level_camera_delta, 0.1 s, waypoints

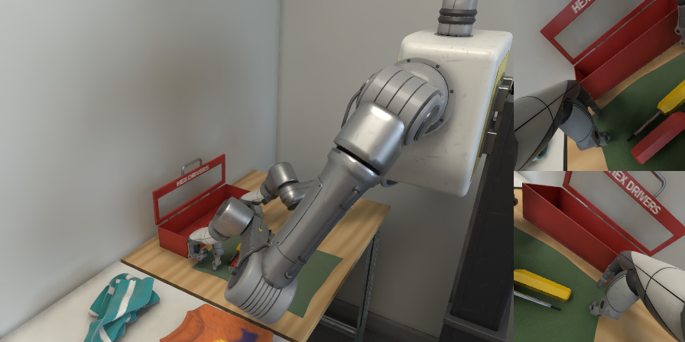R -18 754 1186, -1 100 0, -84 -1 54, 19, tips 14 25 134, 16 73 136, 7 47 80, -11 44 72. L -137 754 989, -1 100 1, 84 1 -54, 22, tips 14 -23 134, 16 -75 136, 6 -47 80, -11 -43 72. Base. Camera 1570, 0 42 91, 100 -1 0

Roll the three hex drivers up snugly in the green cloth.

R501505500500499500483t501505500i501494500m500500500r500500500 L500506499499500499485t501496500i500504500m501500501r500500500 B501500500
